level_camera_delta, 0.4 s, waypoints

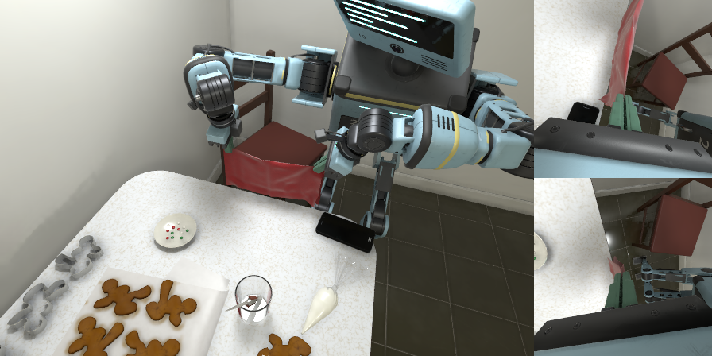R -89 550 673, 6 96 26, 26 -27 93, 2. L 158 546 595, -39 85 36, 27 -27 92, 2. Camera 722, 2 70 71, 100 -4 0

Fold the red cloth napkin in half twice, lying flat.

R514547547518501495501 L514548545517500496501
